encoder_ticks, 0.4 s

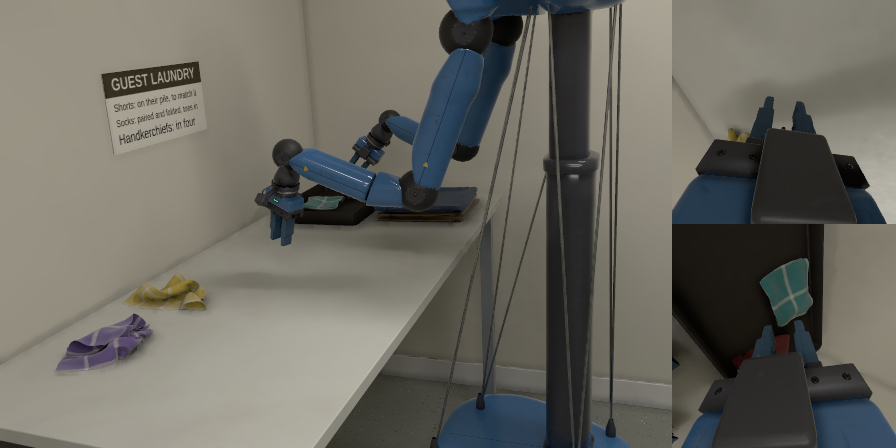R joints 30 18 88 20 -72 -120, 628 -443 124, 65 1 -76, 76 0 65, 30. L joints 8 13 100 8 -101 -119, 555 254 106, 24 -11 -96, -88 38 -26, 29. Torso joints 728. Base. Camera -262 1768 601, 39 -88 -27, -92 -38 -8
2385,2258,3051,2276,1234,680,30,2144,2199,3191,2141,904,689,29,728,0,0,2048

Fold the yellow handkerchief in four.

2392,2268,3064,2312,1167,692,34,2174,2201,3193,2166,903,733,29,728,0,0,2048
